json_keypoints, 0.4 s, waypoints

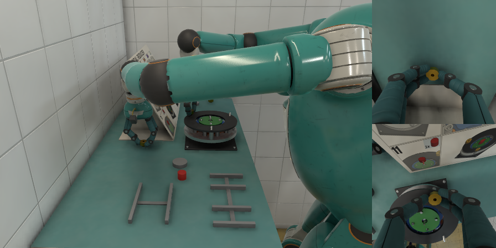R 475 -30 94, 1 -5 -100, 29 -96 5, 19, tips 0 -18 145, 12 17 146, -12 18 146. L 573 123 19, 0 -10 -100, 93 36 -4, 15, tips 0 16 144, 12 -16 146, -12 -17 146. Base. Camera 41 829 452, 43 -81 -39, -89 -46 0
{"right": {"points": [474.5, -24.1, 213.4, 469.6, -11.1, 92.7, 480.9, -48.0, 94.4], "thumb": [0.0, -18.3, 144.6], "index": [11.5, 16.5, 146.3], "middle": [-11.5, 18.4, 146.0]}, "left": {"points": [573.1, 134.7, 138.1, 589.0, 129.3, 18.0, 556.3, 116.6, 19.4], "thumb": [0.0, 16.0, 143.9], "index": [11.5, -15.7, 145.8], "middle": [-11.5, -16.8, 145.9]}, "base": [0.0, 0.0, 0.000]}

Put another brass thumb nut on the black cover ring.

{"right": {"points": [466.9, -28.4, 212.5, 451.6, -23.6, 91.6, 493.0, -36.9, 93.7], "thumb": [0.0, -20.5, 144.6], "index": [11.5, 20.9, 146.2], "middle": [-11.5, 20.5, 145.8]}, "left": {"points": [573.2, 134.6, 138.2, 582.4, 126.6, 18.4, 563.2, 119.1, 19.2], "thumb": [0.0, -1.8, 135.9], "index": [11.5, -2.2, 139.8], "middle": [-11.5, -1.0, 140.0]}}
